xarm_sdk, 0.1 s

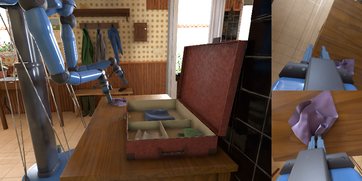R 361 121 30, 27 2 -96, 6 -100 0, 10. L 482 337 124, 48 10 -87, 24 -97 2, 30. Base. Camera 505 -1019 388, 5 97 -24, 100 -6 -2
right.set_servo_cartesian([361.2, 121.1, 29.6, -180.0, -15.9, 3.6])
right.set_gripper_position(86)
left.set_servo_cartesian([482.1, 337.2, 124.0, 178.8, -29.6, 14.3])
left.set_gripper_position(273)
base.move(0.0, 0.0, 0.0)

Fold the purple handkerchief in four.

right.set_servo_cartesian([359.4, 120.8, 28.2, -180.0, -15.8, 3.6])
right.set_gripper_position(52)
left.set_servo_cartesian([481.8, 335.8, 123.3, 180.2, -29.9, 11.6])
left.set_gripper_position(268)
base.move(0.0, -0.1, 0.0)
